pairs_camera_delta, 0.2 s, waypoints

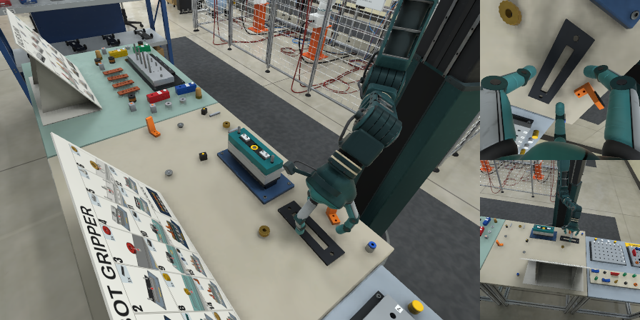R 179 135 611, -5 74 67, 84 -34 43, 87, tips 0 -52 153, 45 26 152, -45 26 153. Base. Camera 551, 4 -73 -68

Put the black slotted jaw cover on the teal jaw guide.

position x=+0 y=-1 z=+0 grip=+1 thumb thumb_x=+0 thumb_y=+1 thumb_z=+0 index index_x=+0 index_y=+0 index_z=+0 middle middle_x=+0 middle_y=+0 middle_z=+0 | base forward=+0 left=+0 turn_left=+0.0
